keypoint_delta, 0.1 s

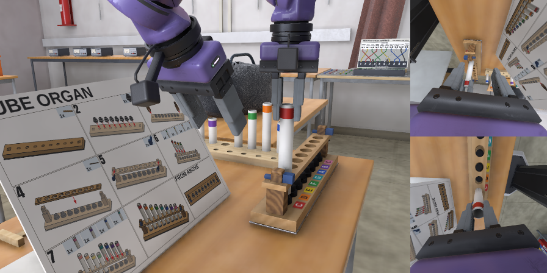R 143 130 610, -1 100 0, 95 1 -30, 24. L 15 114 498, 37 82 44, -77 0 64, 62. Base. Camera 330, -1 27 96, 100 2 0

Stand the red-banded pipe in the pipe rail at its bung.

R501504501522500492477500506 L500500500
